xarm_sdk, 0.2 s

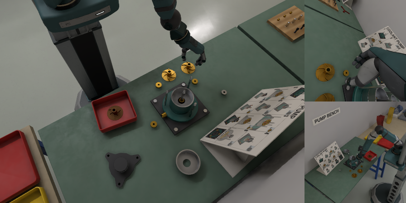R 431 395 132, 0 -1 -100, 69 72 0, 44, tips 15 16 125, 21 75 125, 4 74 125. Base. Camera 841 -34 837, -39 22 -89, 48 88 0
arm.set_servo_cartesian([431.1, 395.2, 132.2, -179.7, 0.6, 136.1])
arm.set_gripper_position(389)
arm.move_thumb(15.3, 15.7, 124.7)
arm.move_index(21.1, 75.2, 125.5)
arm.move_middle(4.0, 74.2, 125.3)
base.move(0.0, 0.0, 0.0)

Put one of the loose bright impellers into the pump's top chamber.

arm.set_servo_cartesian([404.4, 418.7, 99.2, -180.0, 0.1, 139.4])
arm.set_gripper_position(335)
arm.move_thumb(15.3, 22.9, 123.6)
arm.move_index(21.1, 71.3, 125.0)
arm.move_middle(4.0, 72.5, 124.8)
